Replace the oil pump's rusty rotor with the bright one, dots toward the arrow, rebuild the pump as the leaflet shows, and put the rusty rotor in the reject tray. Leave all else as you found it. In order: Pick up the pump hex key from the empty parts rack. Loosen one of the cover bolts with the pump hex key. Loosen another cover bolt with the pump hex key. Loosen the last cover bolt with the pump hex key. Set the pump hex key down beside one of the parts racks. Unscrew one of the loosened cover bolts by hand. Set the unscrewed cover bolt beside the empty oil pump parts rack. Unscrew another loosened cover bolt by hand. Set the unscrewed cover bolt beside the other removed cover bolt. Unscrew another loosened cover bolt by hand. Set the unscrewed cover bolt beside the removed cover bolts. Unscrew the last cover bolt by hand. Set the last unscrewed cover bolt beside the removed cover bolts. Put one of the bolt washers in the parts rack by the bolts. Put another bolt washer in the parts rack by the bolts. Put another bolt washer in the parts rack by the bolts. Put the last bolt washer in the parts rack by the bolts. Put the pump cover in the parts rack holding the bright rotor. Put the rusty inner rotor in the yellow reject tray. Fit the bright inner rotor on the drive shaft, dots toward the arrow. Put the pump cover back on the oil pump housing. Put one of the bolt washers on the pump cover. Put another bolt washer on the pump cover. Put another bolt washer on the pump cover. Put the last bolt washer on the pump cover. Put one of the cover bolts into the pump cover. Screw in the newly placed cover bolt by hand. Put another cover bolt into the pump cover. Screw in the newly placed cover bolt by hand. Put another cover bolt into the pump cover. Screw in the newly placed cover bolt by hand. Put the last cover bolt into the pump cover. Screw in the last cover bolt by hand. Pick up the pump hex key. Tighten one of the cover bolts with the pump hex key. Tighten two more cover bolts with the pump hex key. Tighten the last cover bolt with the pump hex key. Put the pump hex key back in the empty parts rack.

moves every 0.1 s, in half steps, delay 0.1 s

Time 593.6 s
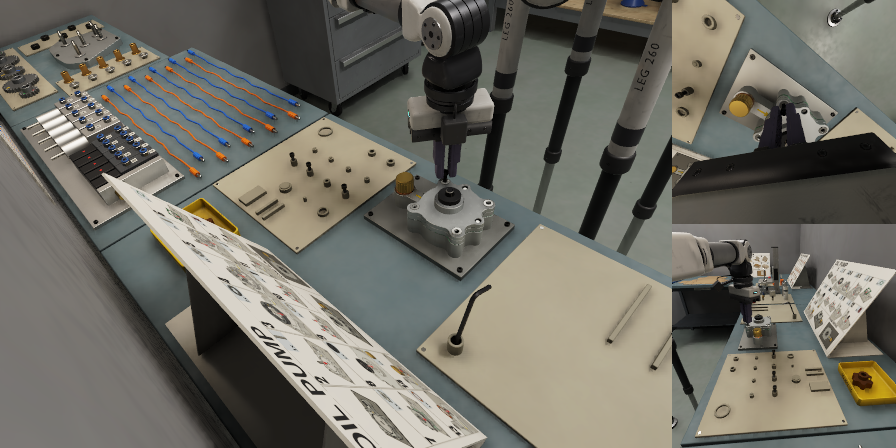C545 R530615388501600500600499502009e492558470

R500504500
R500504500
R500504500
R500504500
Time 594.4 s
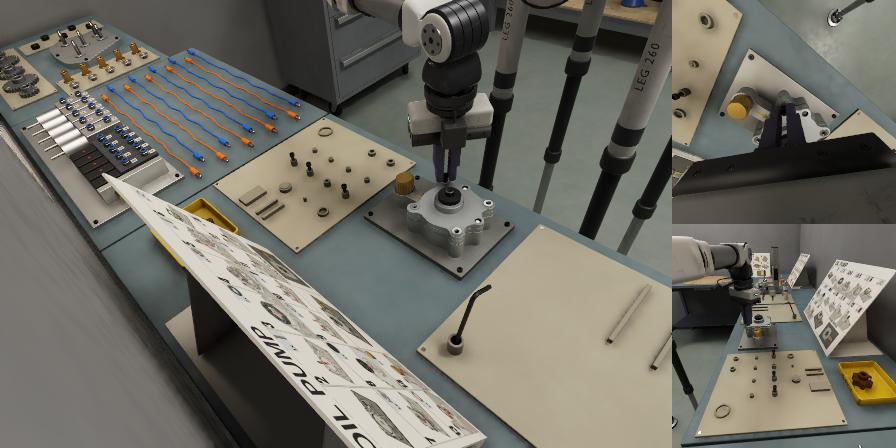C545 R530617388501600500600499502009e492559470

R498506500
R498506500
R500504500
R500500500
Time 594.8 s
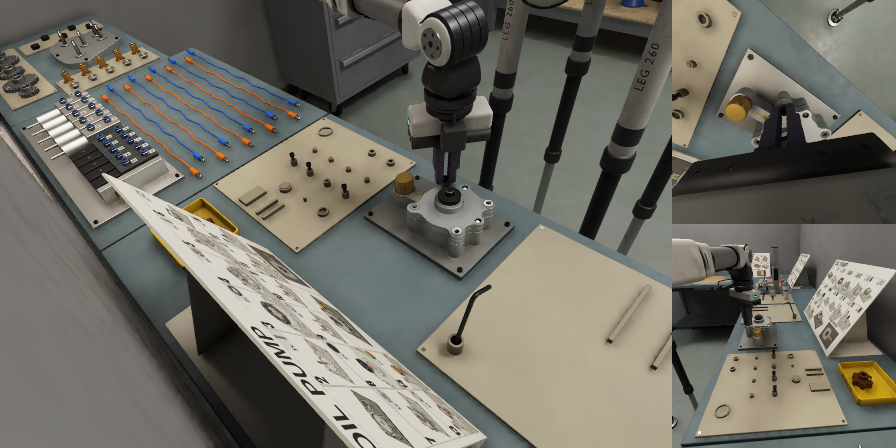C545 R530618388501600500600499502009e492559470

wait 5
R498500500500504500500
R498500502500524500500
R498502502500550502500
R500502500500572502500
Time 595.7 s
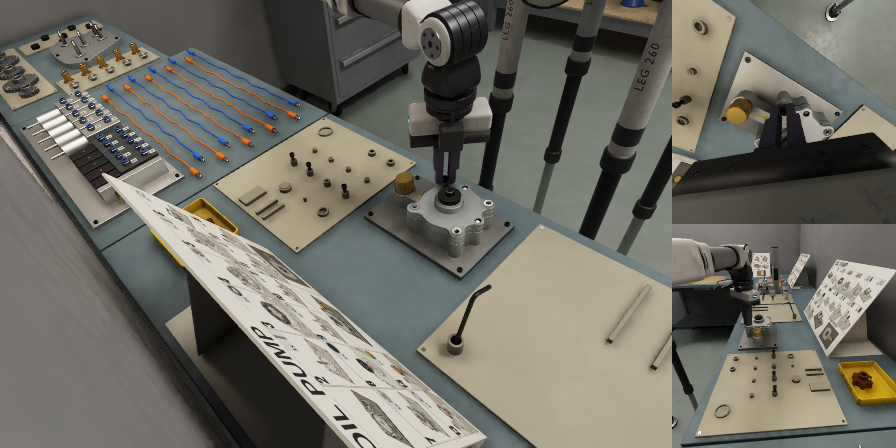C545 R530618388501600500599499490009e492559470

R500504500500586500500
R500502500500592500500
R500502502502594500500
R500502502502594500500
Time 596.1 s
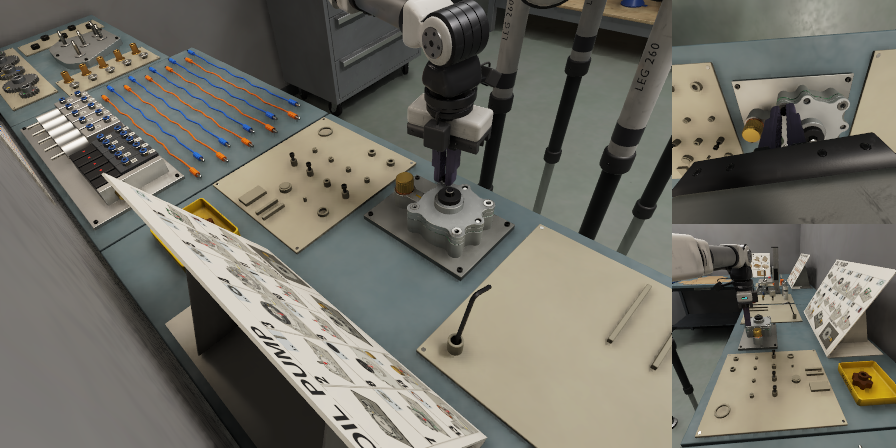C545 R530618388500600500573500432009e492557470

R500502500500594500500
R500502500500594500500
R500502500500594500500
R500502500502592500500
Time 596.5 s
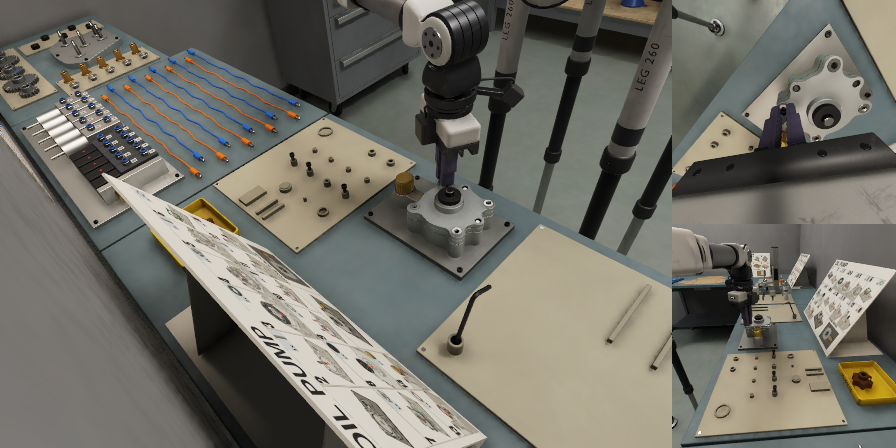C545 R530618388500600500511500401009e492555470

R500502500502592500500
R500502500500594500500
R500502500500594500500
R500502500500592500500
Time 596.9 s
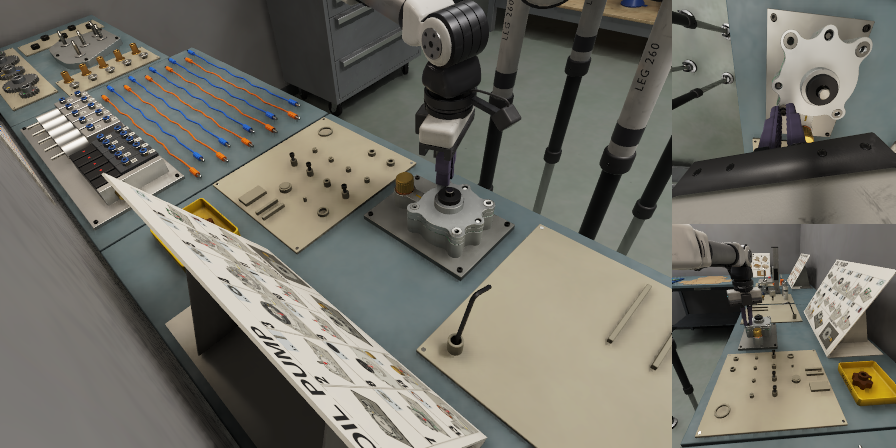C545 R530618388501600500444501417009e492552470

R500502500500592502500
R500502500500594502500
R500502500502594500500
R500502500500594500500
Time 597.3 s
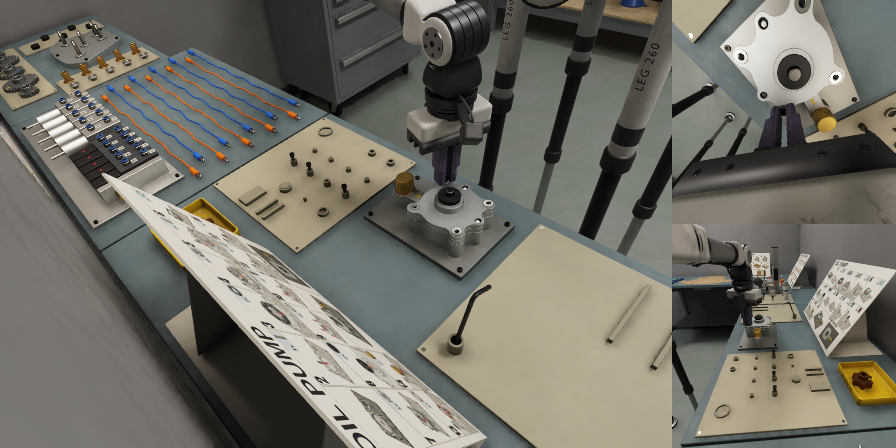C545 R530618388500600500404500473009e493549470

R498502500500592500500
R498502500500592500500
R498502500502594500500
R498502500502594502500
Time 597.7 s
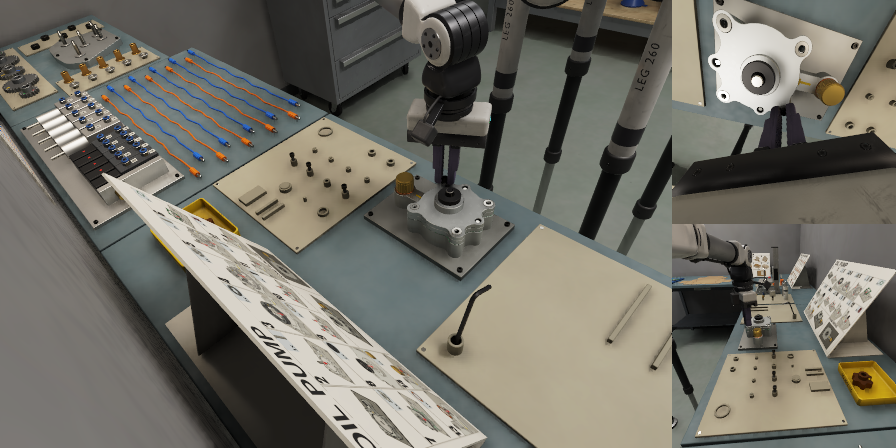C545 R530618388501600500409501541009e493546470

R498502500500594502500
R498502500500594502500
R498502500502592500500
R498502500502592500500
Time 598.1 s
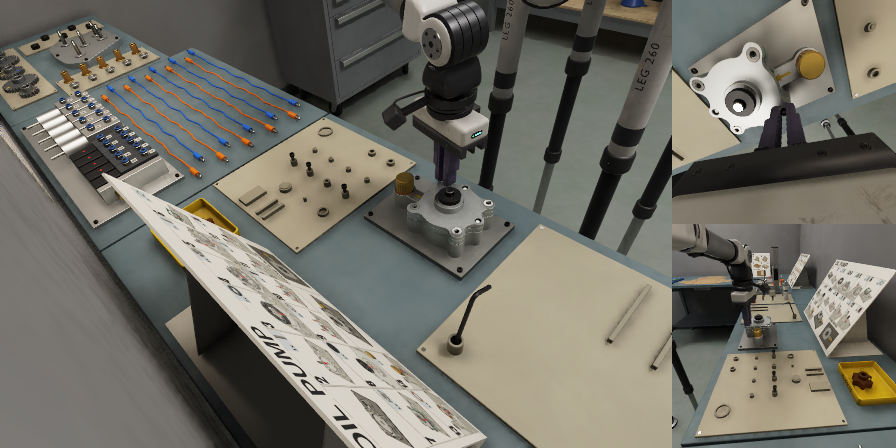C545 R530618388501600500458500591009e494542469

R498502500500594502500
R498502500500594502500
R498502500502586500500
R498502500502574500500
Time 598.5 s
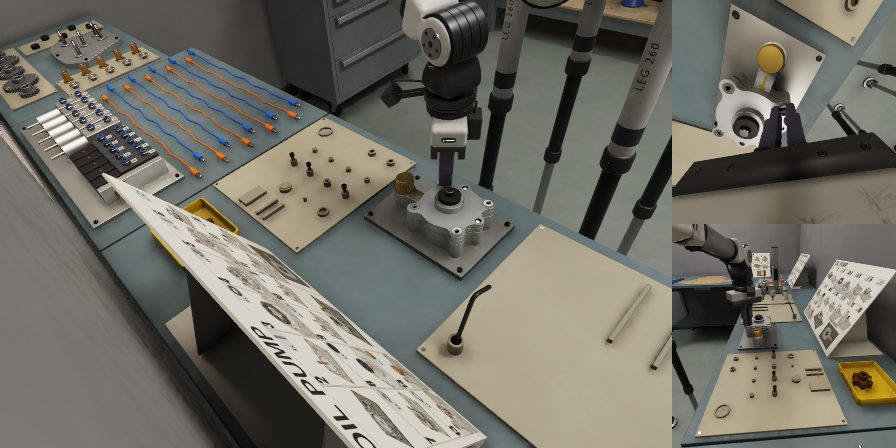C545 R530618388501600500525500597009e495537469

R498502500500552502500
R498502500500524502500
hold
hold
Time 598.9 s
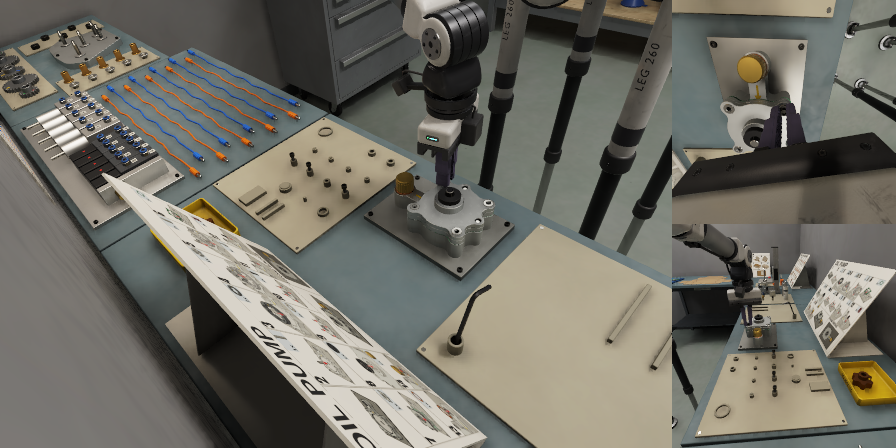C545 R530618388501600500554500584009e496534468

R500500500500500500500
hold
hold
hold
R500500500500500500506
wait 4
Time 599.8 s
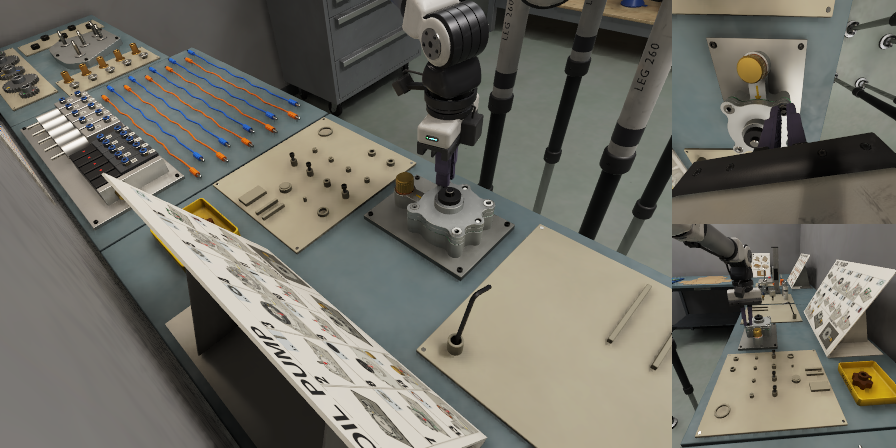C545 R530618388501600500555500584015e496534468

hold
R500500500500498500500
R500500500500482500500
R498500500500458500500
R498500500500430500500
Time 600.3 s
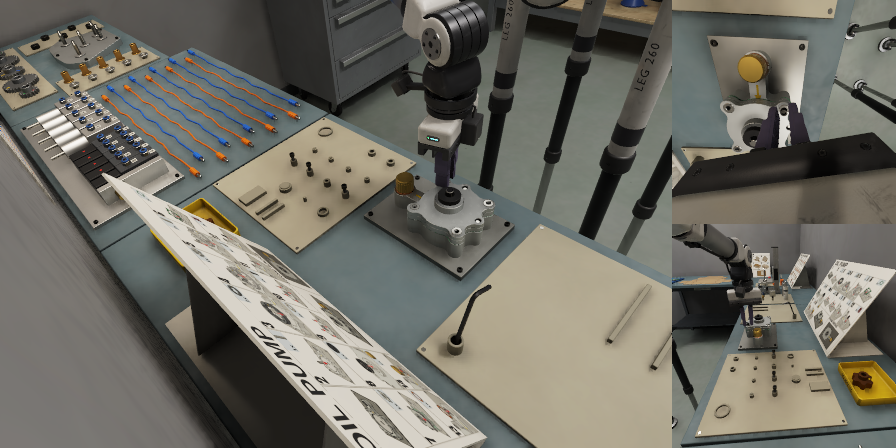C545 R530618388501600500550500587015e496535468

R498500502500406500500
R500502502500396500500
R500500500500394500500
R500500500500392500500
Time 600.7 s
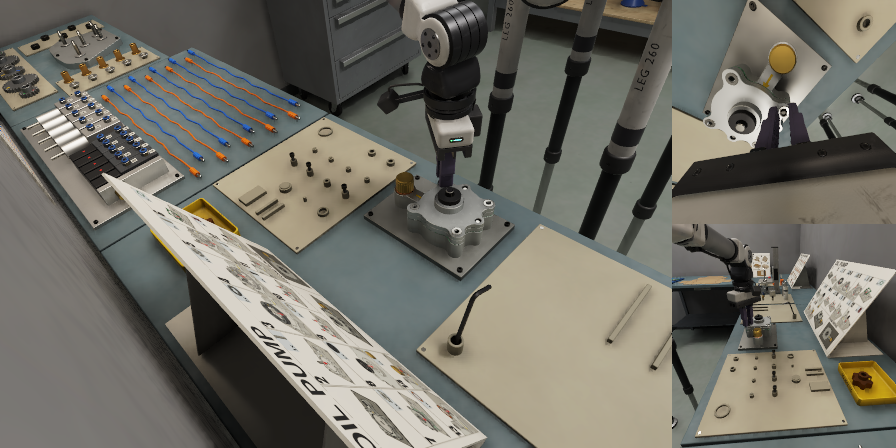C545 R530618388501600500488500599015e495538469

R500500500500392498500
R500500500500392498500e494526504
R500500500498394500500
R500500500498394500500
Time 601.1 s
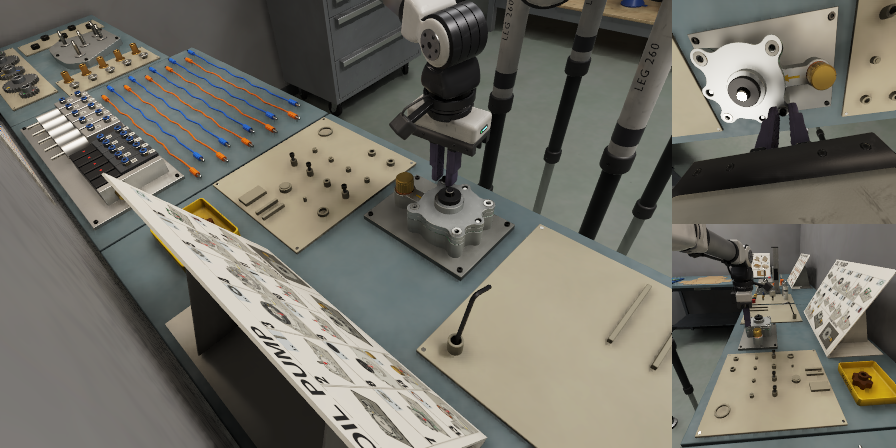C545 R530618388501600501419500559015e494543469

R500500500500392500500
R500500500500392500500
R500500500500392500500
R500500500500394500500
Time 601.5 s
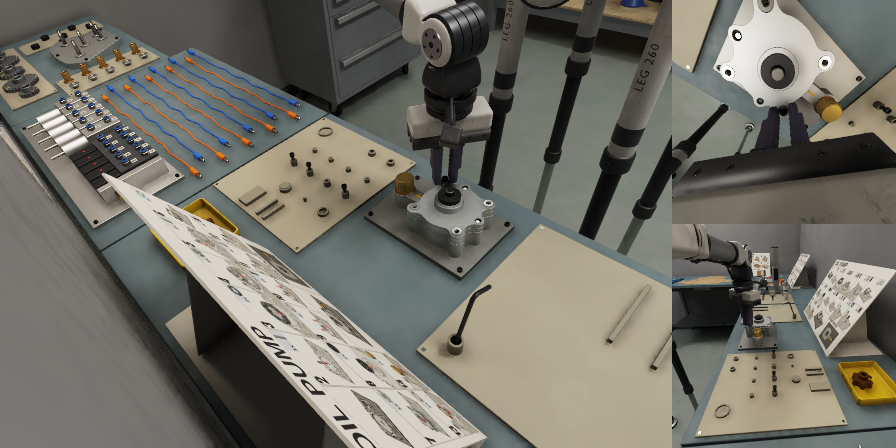C545 R530618388500600501402500483015e493546470

R502500498500394498500
R502500500500392498500
R500500500498392500500
R500500500498392500500
